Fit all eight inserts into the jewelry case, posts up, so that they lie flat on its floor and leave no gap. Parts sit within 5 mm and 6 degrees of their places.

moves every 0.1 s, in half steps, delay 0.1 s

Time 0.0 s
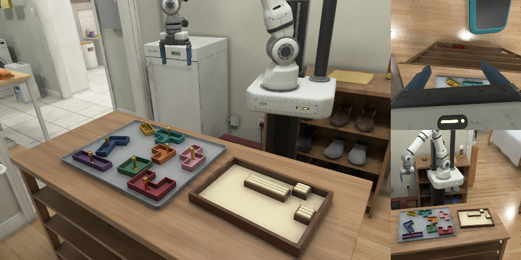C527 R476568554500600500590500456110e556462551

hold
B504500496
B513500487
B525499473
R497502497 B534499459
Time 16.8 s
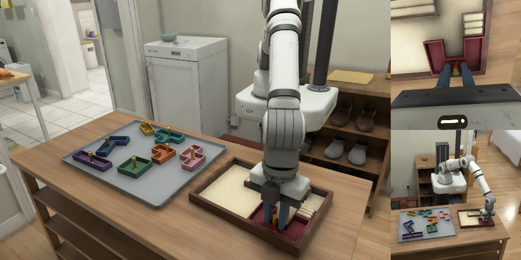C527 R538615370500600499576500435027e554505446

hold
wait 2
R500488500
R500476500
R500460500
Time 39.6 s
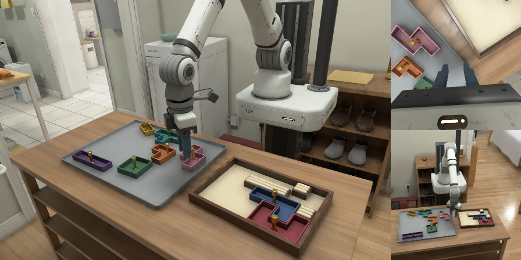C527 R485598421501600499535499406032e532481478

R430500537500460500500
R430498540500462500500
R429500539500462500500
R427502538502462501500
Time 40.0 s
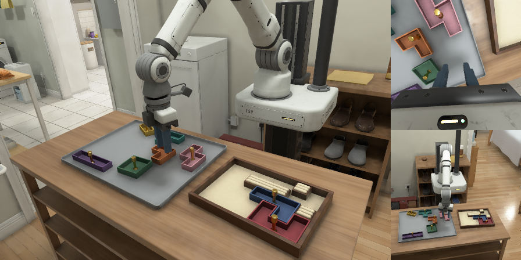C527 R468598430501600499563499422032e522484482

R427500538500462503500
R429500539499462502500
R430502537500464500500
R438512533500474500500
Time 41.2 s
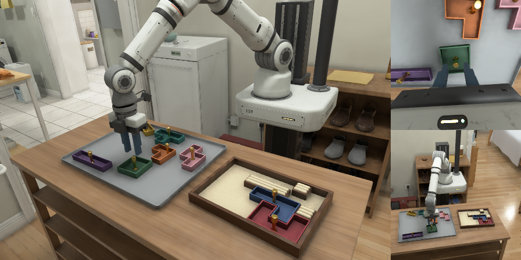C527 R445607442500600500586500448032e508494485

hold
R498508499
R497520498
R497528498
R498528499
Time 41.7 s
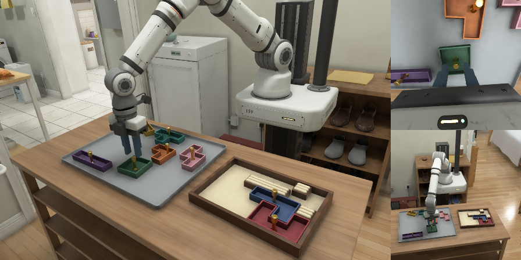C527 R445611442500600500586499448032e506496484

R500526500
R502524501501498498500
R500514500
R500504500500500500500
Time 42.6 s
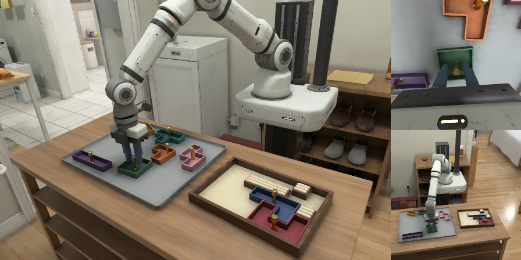C527 R445616442501600500586499449032e505499483

hold
hold
hold
hold
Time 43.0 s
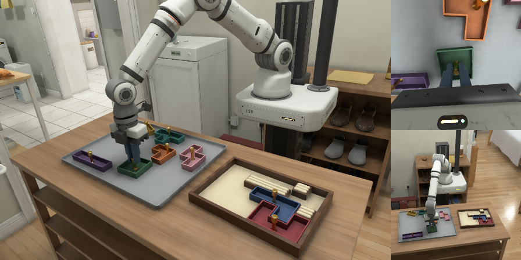C527 R445616442501600500586499449013e505499483

hold
R500486500
R500472500
R500452500
R504440498
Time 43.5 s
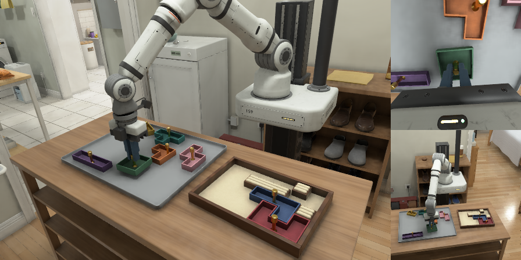C527 R445612442501600500586499449012e506498484

R516430489
R534428478500502500500
R559452461500504500500
R574480451500506500500
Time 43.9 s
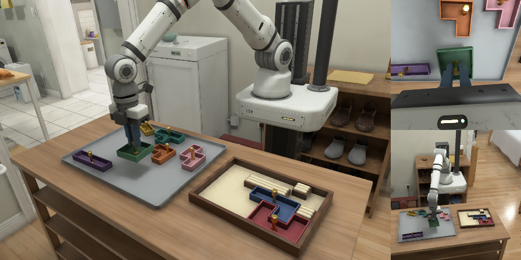C527 R450598439500600500585500448012e512490485

R583498442501506498500
R583498442501506498500
R585498443
R583498445498504499500
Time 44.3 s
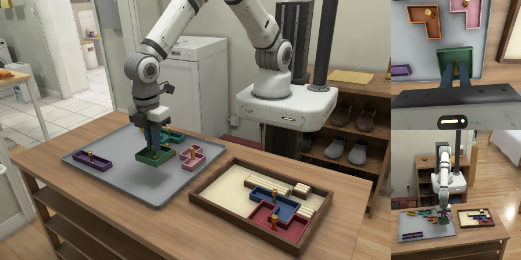C527 R469597425501600501583500444012e523485479

R583498445498506499500
R585498443500506500500
R585498443500506500500
R585500443
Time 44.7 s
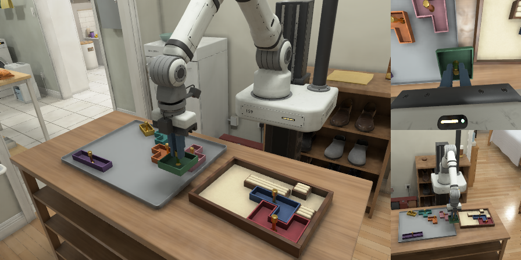C527 R485597415501600500581500441012e530484476

R585500443498504499500
R585500443500506500500
R583498442501506498500
R582500444500506497500
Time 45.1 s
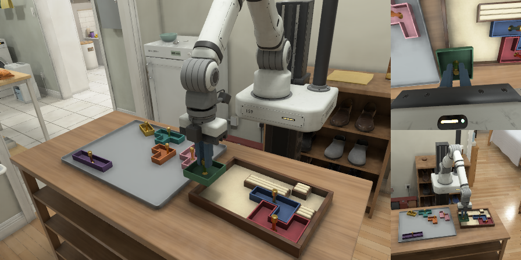C527 R503597403500600501578500438012e538484470

R581506445
R577516450500502500500
R553534465
R527548480
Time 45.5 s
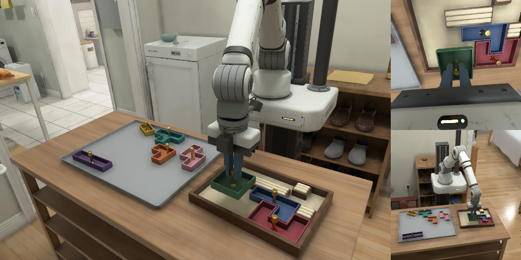C527 R520600391501600501577500436012e546488462

R509546494
R503532500
R502518501
hold
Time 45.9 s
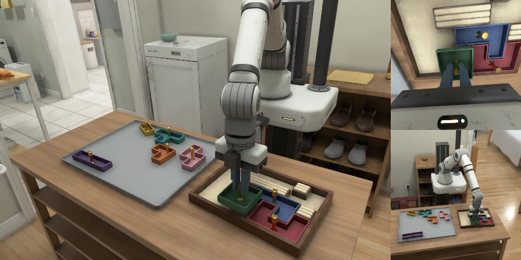C527 R521608390501600501577499436012e546491458

hold
R499498502
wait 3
R499498502
hold
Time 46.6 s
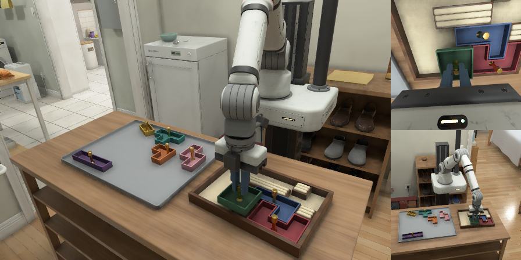C527 R521608391501600501577499436012e546491458

hold
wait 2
R501500498
R503502500
R503502500
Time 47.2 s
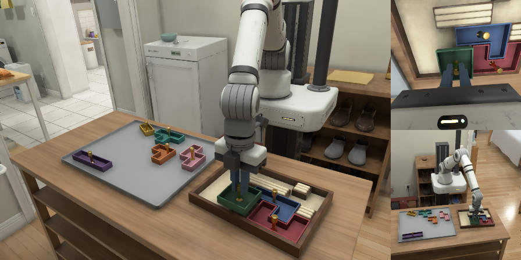C527 R521608391501600501577499436012e546492458

R503502500
R501502498
hold
R500502500
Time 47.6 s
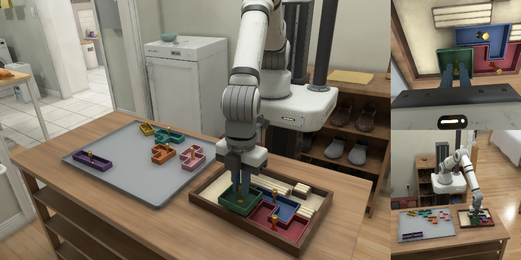C527 R522609390501600501577499436012e546492458

R502502501
R502504501
R500504500
R500504500
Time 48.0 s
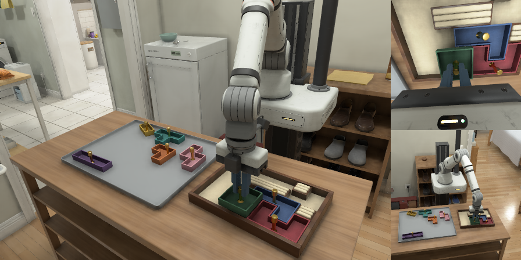C527 R522610390501600501577499436012e546492458

R500506500
R500506503
R499506502
R500506500
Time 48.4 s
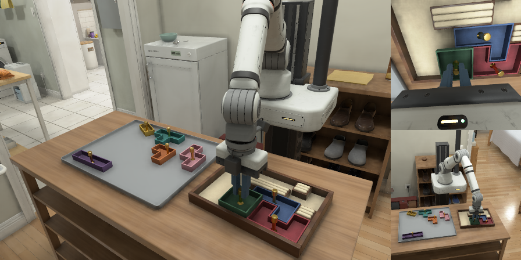C527 R522611391501600501577499436012e546493457

R500506500
R500506500
R500506500
R500506500
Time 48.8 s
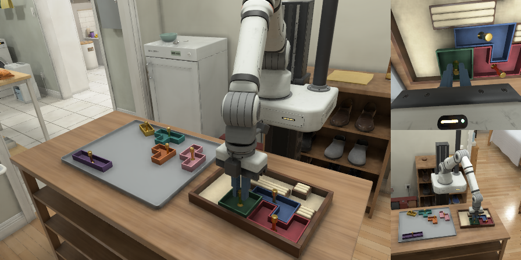C527 R522612390501600501577499436012e545493457

R500506500
hold
R502502501
hold
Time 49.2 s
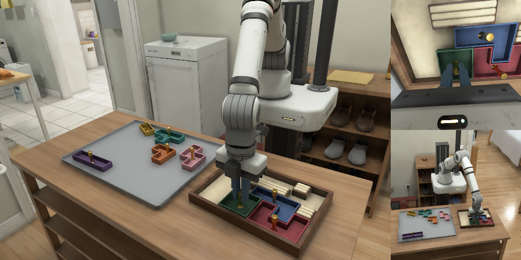C527 R522614390501600501577499436012e545494456

R500502500
hold
R500502500
R500502500
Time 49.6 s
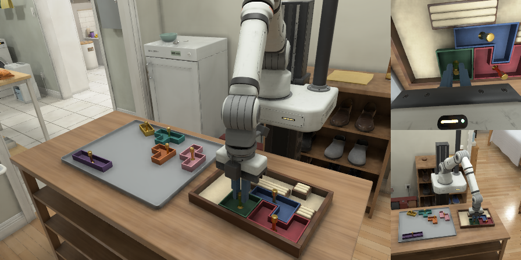C527 R522614390501600501577499436012e545494456

R502504501
hold
R500500500
hold
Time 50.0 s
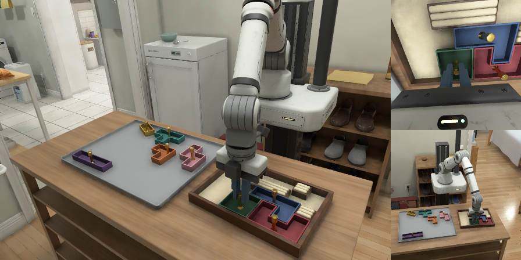C527 R522614390501600500577499436012e545494456

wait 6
R500500500
R501500498
R500500497
hold
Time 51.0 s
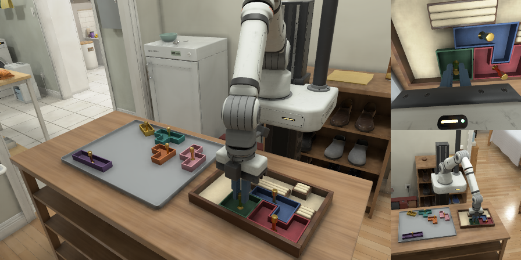C527 R522614390501600501577499436012e545495456

hold
R500500500500500500520
hold
hold
hold
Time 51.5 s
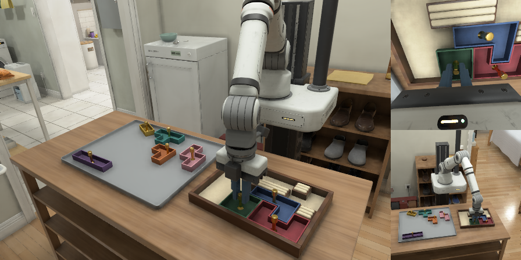C527 R522614390501600501577499436024e545495456

hold
hold
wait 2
R500488500
R500474500
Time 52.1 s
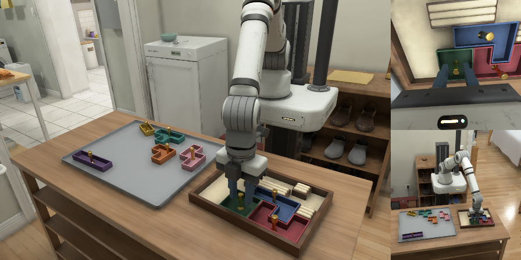C527 R522614390501600501577499436032e545494456

R500460500
R499448504
R491438516
R479438532500502500500
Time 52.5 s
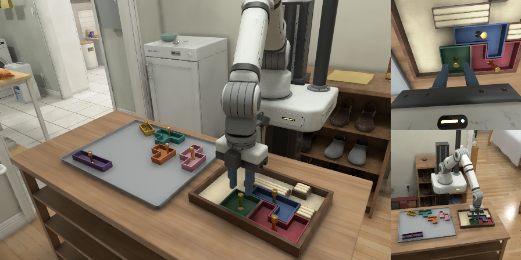C527 R521605390501600501577499436032e546491459

R463458557500504500500
R449482579500508500500
R442496589500510500500
R440498590500510500500
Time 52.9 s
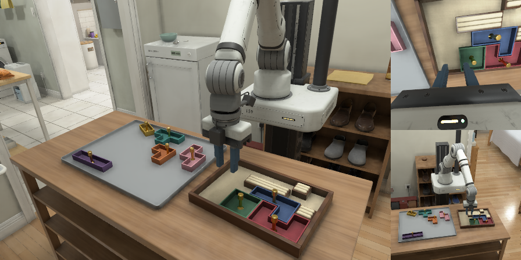C527 R513598403501600500574499433032e544483468

R440498590500510500500
R439500592502510501500
R441500593502510501500
R442498591502510501500
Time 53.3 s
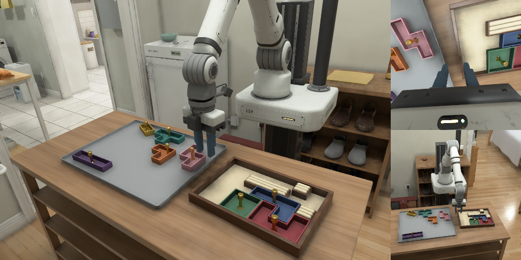C527 R498598425501600500568499427032e538476481

R444498593500510500500
R444498593500510500500
R442500591502510501500
R440498590502508501500
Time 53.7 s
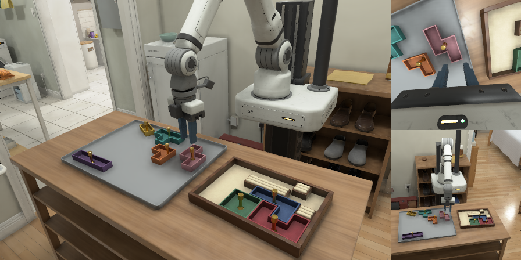C527 R488597442501600499563499423032e534474488

R440500590502508501500
R440500590502510501500
R442500589502510501500
R442498589500510500500
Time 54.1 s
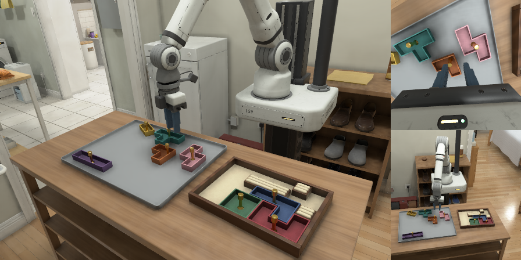C527 R475598461501600500558499419032e529473497

R440500590500510500500
R440500590502510501500
R442500589502510501500
R443500590502510501500
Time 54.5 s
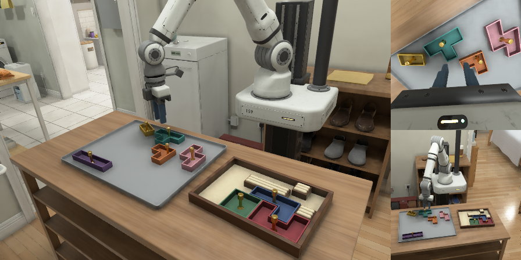C527 R461598482501600499551499414032e522473508

R442500591502510501500
R442502589502510501500
R446504579
R456512569500504500500
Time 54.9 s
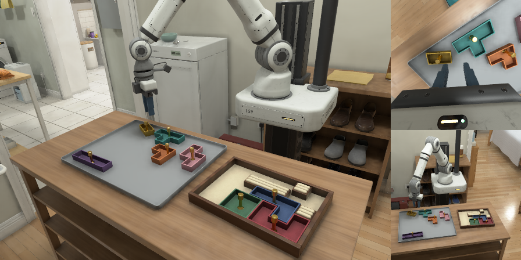C527 R450598498501600500546499411032e517475514

R467526551
R479538529
R489538512
R496530505
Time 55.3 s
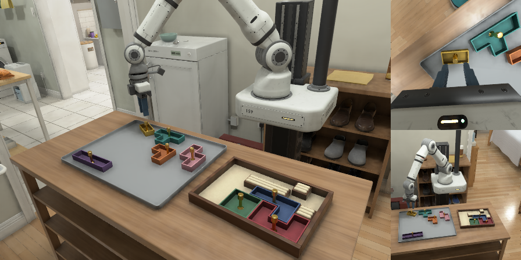C527 R444605508501600499545499411032e509480519

R499516502
hold
R501500498
hold
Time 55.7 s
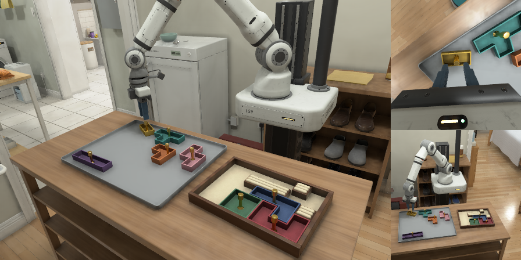C527 R444607508501600500545499411032e507481519

hold
hold
hold
R501500498
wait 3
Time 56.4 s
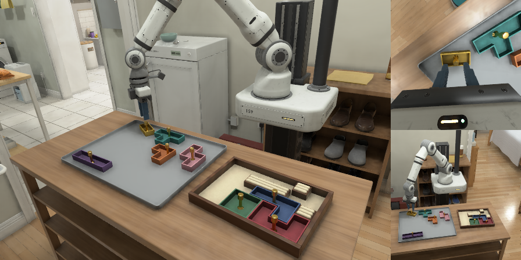C527 R444607508501600500545499411032e508481518

R502510501
R503522502500502500500
R503528502
R502528501
R500528500
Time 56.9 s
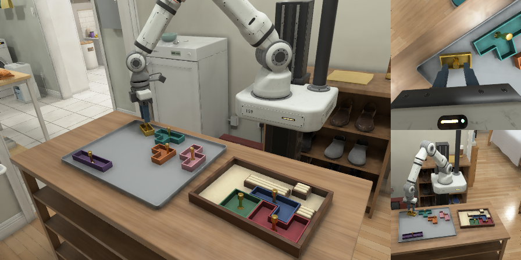C527 R444611508501600500544499410032e506483518

R500526500
R499516502
hold
hold
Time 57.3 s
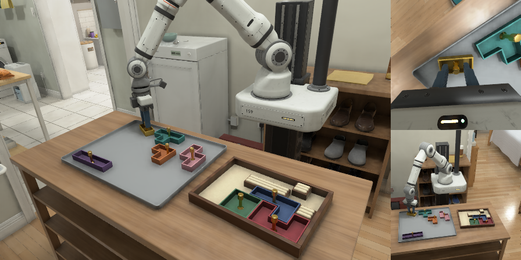C527 R444616508501600500544499410032e503486518

hold
R500498500499500502474
hold
hold
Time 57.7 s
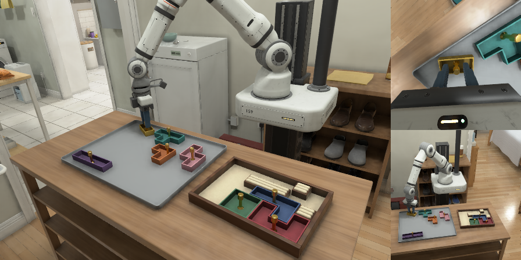C527 R444616508500600499544499410022e503485518

hold
hold
hold
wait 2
R500490500
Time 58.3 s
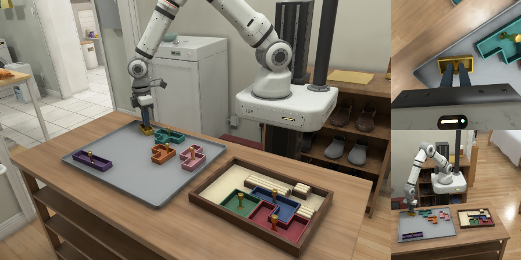C527 R444616508500600499544499410012e503485518

R500476500
R500458500
R501446498
R507434490
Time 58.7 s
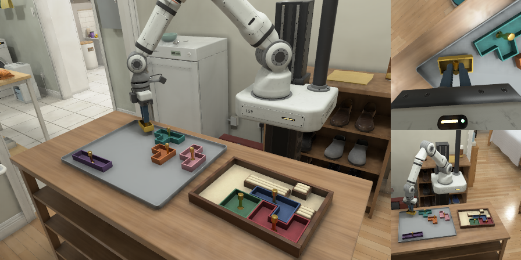C527 R444608508500600499544499410012e507481519

R512428477
R527448448501496498500
R541476421501492498500
R548494406500490500500
